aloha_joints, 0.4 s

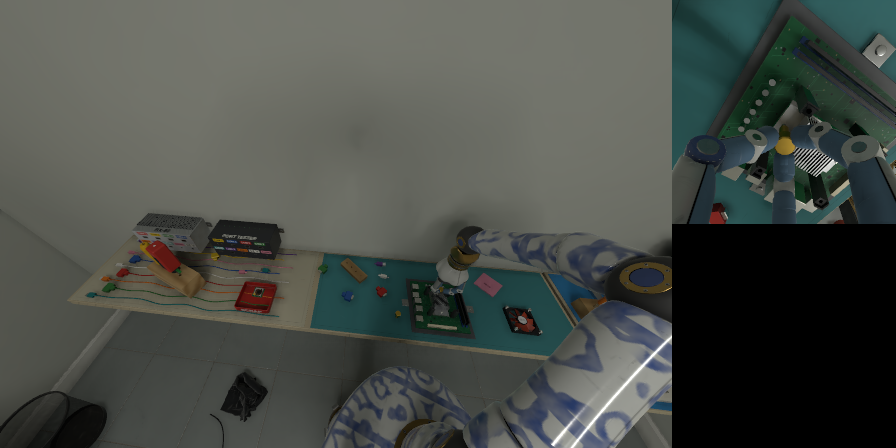R joints 32 45 47 107 -45 48 -165, 511 25 61, 1 0 -100, -92 -39 0, 12, tips 0 -14 146, 13 7 146, -12 7 146. Torso joints 579. Base. Head 25 45. Camera 14 185 754, 64 30 -71, 42 -91 0
[0.564, 0.785, 0.827, 1.868, -0.779, 0.842, -2.877, 0.09, 0.000, -0.014, 0.146, 0.013, 0.007, 0.146, -0.012, 0.007, 0.146, 0.579, 0.000, 0.000, 0.000, 0.438, 0.787]

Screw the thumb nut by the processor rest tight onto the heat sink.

[0.565, 0.786, 0.826, 1.873, -0.783, 0.838, -2.882, 0.00, 0.000, -0.004, 0.141, 0.001, 0.001, 0.139, -0.001, 0.000, 0.139, 0.579, 0.000, 0.000, 0.000, 0.438, 0.787]
